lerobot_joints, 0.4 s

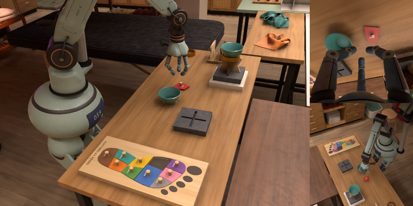R joints -28 22 109 -5 43 -3, 401 213 968, 1 0 -100, 82 57 0, 28, tips 0 -22 147, 18 11 146, -19 11 147. Torso joints 287. Base. Camera 661 -844 1570, -28 77 -58, 95 30 -7
{"j1.pos": -27.7, "j2.pos": 21.8, "j3.pos": 109.0, "j4.pos": -5.4, "j5.pos": 42.9, "j6.pos": -3.4, "grip.pos": 20, "thumb_x.pos": 0.0, "thumb_y.pos": -22.3, "thumb_z.pos": 146.6, "index_x.pos": 18.5, "index_y.pos": 10.7, "index_z.pos": 146.3, "middle_x.pos": -18.8, "middle_y.pos": 11.4, "middle_z.pos": 147.0, "t1.pos": 287.2, "forward.pos": 0.0, "left.pos": 0.0, "turn_left.pos": 0.0}

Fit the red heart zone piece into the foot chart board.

{"j1.pos": -32.1, "j2.pos": 28.6, "j3.pos": 105.7, "j4.pos": -5.9, "j5.pos": 39.6, "j6.pos": -3.2, "grip.pos": 19, "thumb_x.pos": 0.0, "thumb_y.pos": -22.4, "thumb_z.pos": 146.6, "index_x.pos": 18.5, "index_y.pos": 10.8, "index_z.pos": 146.3, "middle_x.pos": -18.6, "middle_y.pos": 11.4, "middle_z.pos": 147.1, "t1.pos": 287.2, "forward.pos": 0.0, "left.pos": 0.0, "turn_left.pos": 0.0}
